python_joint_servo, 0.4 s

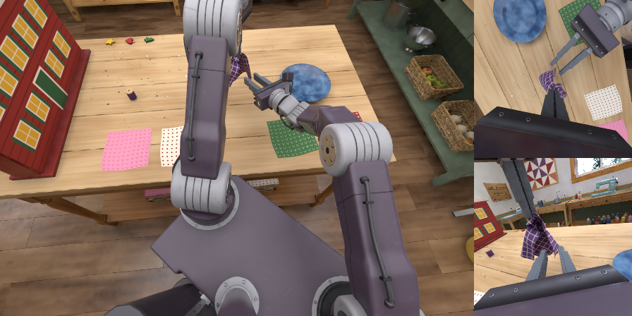R joints -45 65 74 138 39 27, 476 377 126, 32 91 -27, 94 -33 0, 28. L joints 32 42 52 0 85 71, 464 438 215, 1 0 -100, -98 -22 -1, 2. Torso joints 607. Camera -9 43 698, 34 28 -90, 64 -77 0
right.servo_j([-0.779, 1.132, 1.291, 2.417, 0.686, 0.469])
right.gripper.move(0.028)
left.servo_j([0.553, 0.738, 0.903, -0.001, 1.488, 1.238])
left.gripper.move(0.002)
torso.move(0.607)

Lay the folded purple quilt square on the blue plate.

right.servo_j([-0.790, 1.155, 1.239, 2.419, 0.653, 0.487])
left.gripper.move(0.000)
